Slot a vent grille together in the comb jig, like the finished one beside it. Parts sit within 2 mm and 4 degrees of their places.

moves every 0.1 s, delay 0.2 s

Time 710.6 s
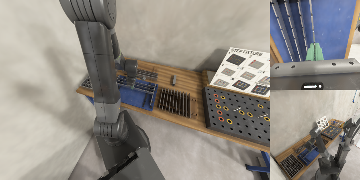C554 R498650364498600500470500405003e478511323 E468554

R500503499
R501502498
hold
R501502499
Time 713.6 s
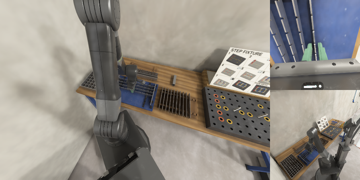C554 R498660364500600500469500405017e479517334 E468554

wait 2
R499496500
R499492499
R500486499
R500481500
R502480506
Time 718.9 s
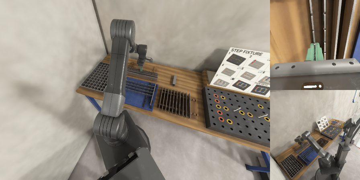C554 R519662430500600500470499405003e490544364 E468554

R499480499
R499476498
R499476496
R497481489
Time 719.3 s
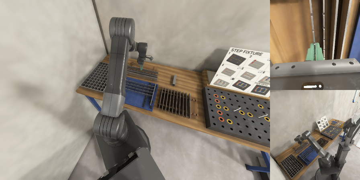C554 R519656430500600500470500405003e489542362 E468554

R494486480
R490492470
R487497462
R486499457
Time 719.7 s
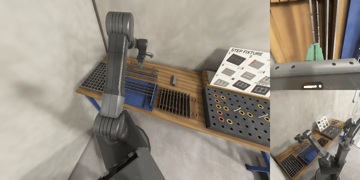C554 R518648426500600500470500405003e488535356 E468554

R486499456500501501500
R485498456
R485498456
R485499456
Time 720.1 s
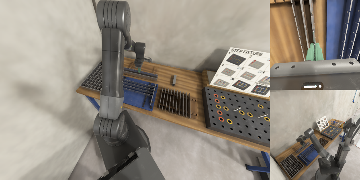C554 R513648409499600500469500405003e485526347 E468554

R485499456
R485499456500500501500
R485499456
R485499456
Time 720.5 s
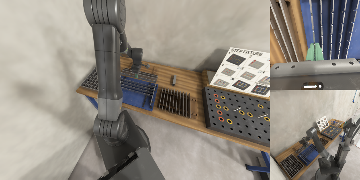C554 R507648393499600500469500405003e482518336 E468554

R486499457
R487499461
R488500466500500501500
R490501473
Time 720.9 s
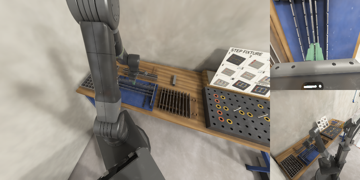C554 R500648372498600501469500405003e479512325 E468554

R493502480
R495503485
R496504489
R497504492
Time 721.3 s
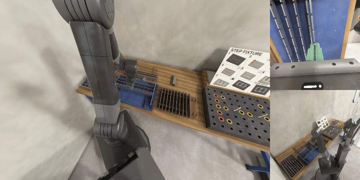C554 R497648361497600501469500405003e477509318 E468554

R498504494
hold
R499500498
hold
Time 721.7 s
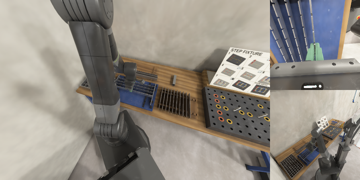C554 R495650357497600501469500405003e477509318 E468554

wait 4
R500500500
hold
hold
hold
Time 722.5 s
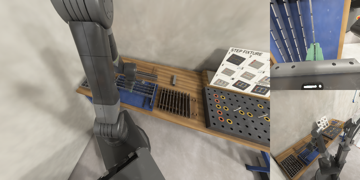C554 R495650357497600501469500405003e477510318 E468554

R499501499
R499503499
R499504499
R500504499
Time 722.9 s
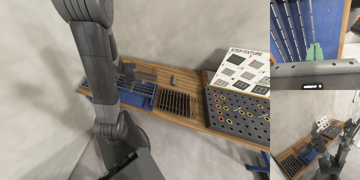C554 R495651357497600501469500405003e477510319 E468554

R501503499
R501502499
R500502499500500499500
R500503499
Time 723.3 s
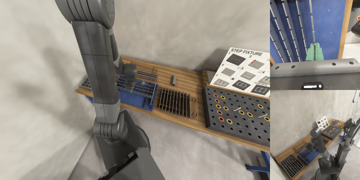C554 R495653357497600501469500405003e477510321 E468554

R500504500500500499500
R499504500500500499500
R499505499500500499500
R499506499500500499500
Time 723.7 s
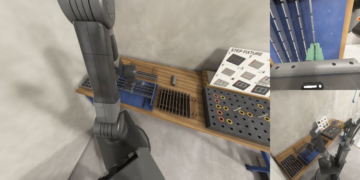C554 R496654357499600500469500405003e477511323 E468554

R500506500
R499506500
R499505499
R499504499
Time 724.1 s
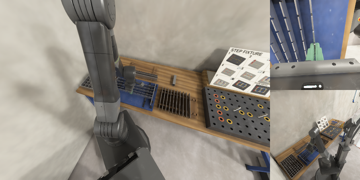C554 R496657357500600500469500405003e477513326 E468554

R500504499
R500505499
R499504499
R499503500
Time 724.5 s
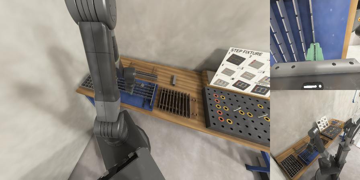C554 R495659357500600500469500405003e477514329 E468554

hold
hold
R499500499
hold
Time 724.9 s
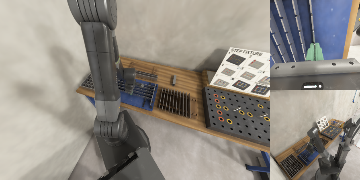C554 R495661357500600500469500405003e477515331 E468554

hold
R500499499
hold
hold
hold
R500499499500500500514
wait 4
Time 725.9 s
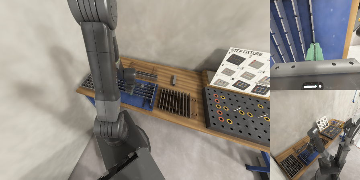C554 R496660356500600500469500405003e477515330 E468554

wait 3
R499497500
R499492499
R500485499
R500481500
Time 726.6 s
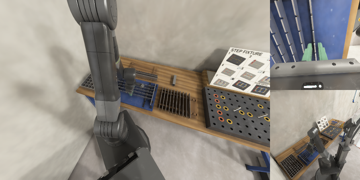C554 R496660356500600500469500405017e477515330 E468554

R502480506
R504483513
R508490524
R511497534
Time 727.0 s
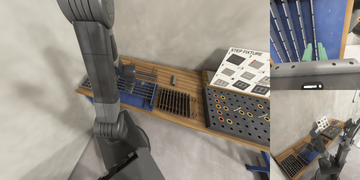C554 R496653358500600500469500405017e477511322 E468554

R514501541
R514501543
R514500543
R514500543
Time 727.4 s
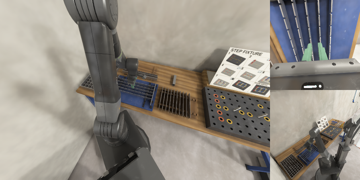C554 R500651371499600500469500405017e479513327 E468554

R514499543
R514499544
R514499544
R514499544
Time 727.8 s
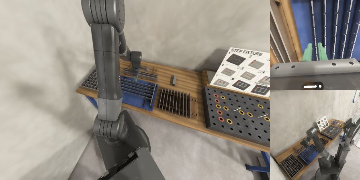C554 R506651390499600500469500405017e482519338 E468554

R514499543
R513499542
R511500537
R510501530
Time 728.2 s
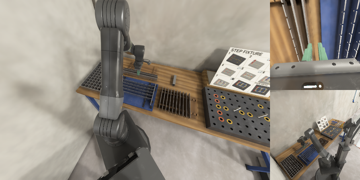C554 R513651409499600500469499405017e486527348 E468554

R507505521
R505510512
R502514505
R501516500
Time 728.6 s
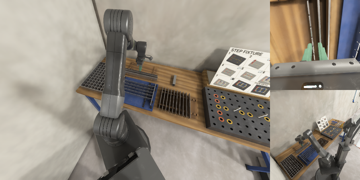C554 R517652423499600500469500405017e488535356 E468554

R500515498
R500512498
R499509499
R499507499
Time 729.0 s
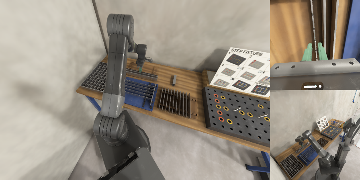C554 R517658424500600500469500405017e489539360 E468554

hold
R500500498
hold
hold
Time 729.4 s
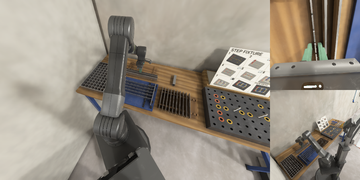C554 R517662424500600500469500405017e489541361 E468554

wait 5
R500498499500500499493
hold
hold
hold
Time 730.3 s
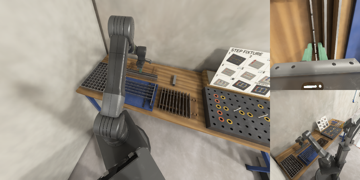C554 R517662424500600500469500405017e489541361 E468554

hold
hold
R499499499500500500491
hold
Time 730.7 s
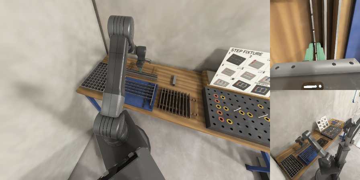C554 R517662424500600500469500405009e489540361 E468554

hold
R500499499
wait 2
R500496499
R500492499
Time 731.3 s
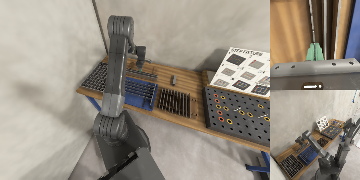C554 R517662424500600500469500405003e489541361 E468554

R500485498
R500479498
R500476498
R499476496
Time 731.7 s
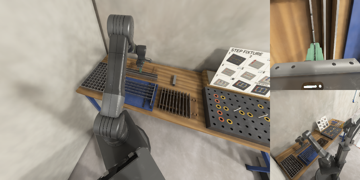C554 R517659424500600500469500405003e488539360 E468554

R497481488
R493487479500500501500
R490493469
R487497462
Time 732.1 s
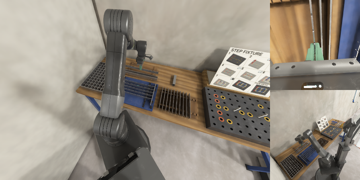C554 R517650423500600500469500405003e487533355 E468554

R485499457
R485499456
R485499456500500501500
R485500456
